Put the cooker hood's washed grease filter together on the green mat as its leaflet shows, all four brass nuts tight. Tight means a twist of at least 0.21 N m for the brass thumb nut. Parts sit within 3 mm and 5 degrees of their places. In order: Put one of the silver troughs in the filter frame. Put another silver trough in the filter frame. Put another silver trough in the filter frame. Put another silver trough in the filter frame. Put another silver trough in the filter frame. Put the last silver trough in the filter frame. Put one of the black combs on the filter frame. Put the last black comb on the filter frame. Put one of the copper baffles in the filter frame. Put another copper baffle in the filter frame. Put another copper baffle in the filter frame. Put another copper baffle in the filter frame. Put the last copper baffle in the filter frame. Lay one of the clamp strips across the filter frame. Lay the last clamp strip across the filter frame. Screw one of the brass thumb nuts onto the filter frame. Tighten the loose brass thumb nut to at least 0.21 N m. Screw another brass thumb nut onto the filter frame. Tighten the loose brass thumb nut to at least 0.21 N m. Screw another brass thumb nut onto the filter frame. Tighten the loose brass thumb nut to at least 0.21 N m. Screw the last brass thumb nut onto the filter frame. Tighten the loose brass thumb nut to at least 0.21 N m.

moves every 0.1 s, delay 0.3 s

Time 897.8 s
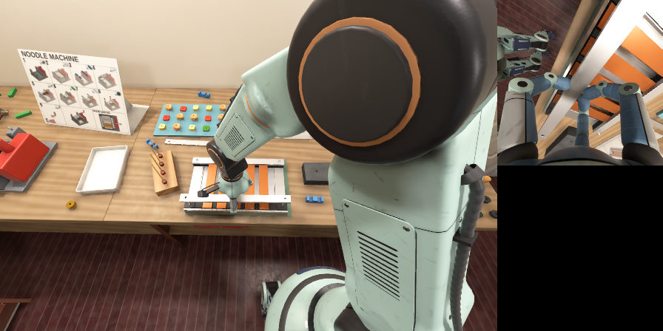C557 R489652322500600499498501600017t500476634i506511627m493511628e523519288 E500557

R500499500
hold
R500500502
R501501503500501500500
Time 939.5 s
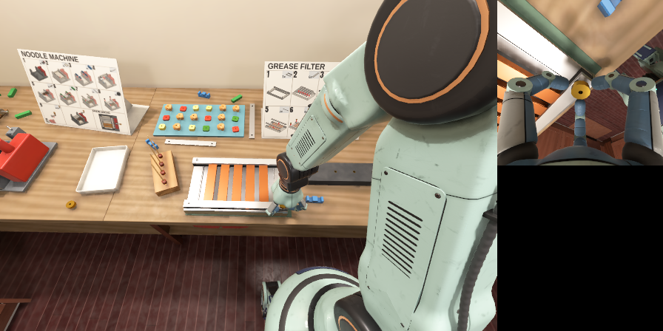C557 R528661320500600500518500402037t500473633i523513633m477513632e540517293 E500557

Rt500505500i495497500m504498500
Rt500503500i496497500m504498500
Rt500503500i500500499m504498500
Rt500499500i498499499m500499500
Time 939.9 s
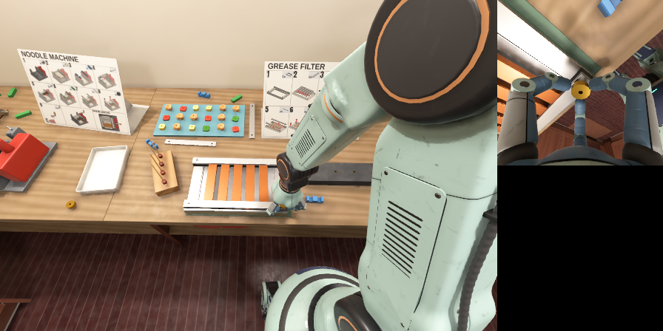C557 R528661320500600500518500402029t500478633i519511633m480512632e540517293 E500557

Rt500506495i488493492m509494493
R500501500t500513491i480488485m517490486
R500500500500504500500t500513491i480488484m517490486
R499500501500523500500t500511493i482490487m516492489
R499499501500543500500i483491488m515492490
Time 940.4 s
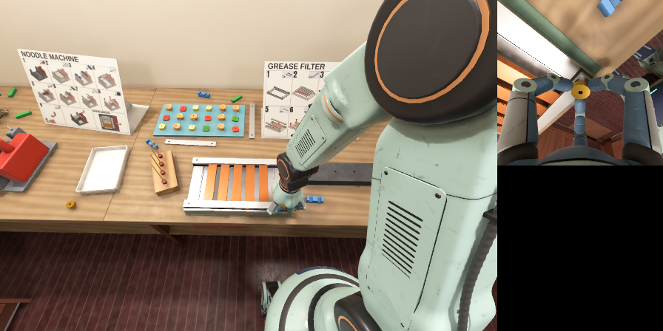C557 R528661320500600500518500402025t500479633i519511633m483510632e540517293 E500557

R499499500500553500500t500511493i482491487m516492489
R500499500500556500500t500512492i481490485m517491487
R500499500500556500500i481491486m517491488
R500499500500557499500t500511493i482491487m516492489
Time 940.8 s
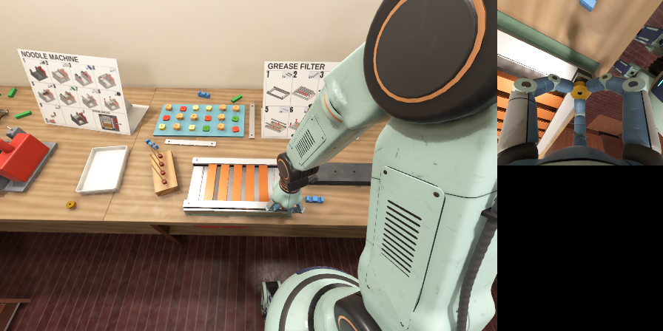C557 R528662320500600500496500400021t500481631i517509632m484509631e540517293 E500557

R500499500500556499500i483492488
R499499500500554500500t500510494i484492489m515493490
R500499500500556500500t500509494i485492489m515494490
R500499500500555500500i485492490m514494491
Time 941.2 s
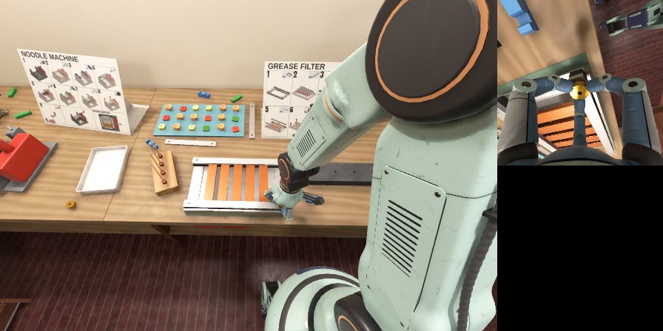C557 R528662320499600500423499436021t500481631i516509632m484508631e540517293 E500557

R500499500499555500500
R500499500499556500500i486493490
R500499499500556500500
R499499499500555500500t500509494m513495491
